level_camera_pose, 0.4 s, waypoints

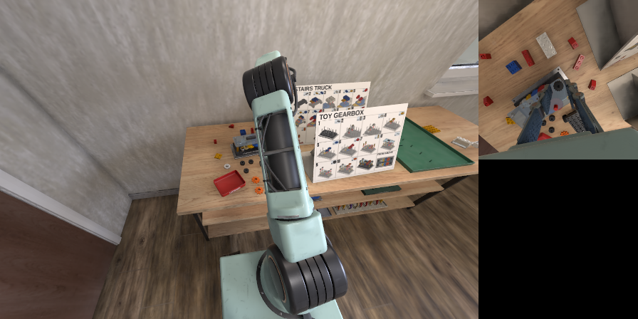R 142 494 672, 0 100 0, 100 0 -10, 33. Base. Head -8 48. Camera 604, 0 74 67, 100 0 0
R535623418500600500600500490033 B500500500 E500500

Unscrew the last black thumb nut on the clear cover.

R535626418500600500600500490033 E501499
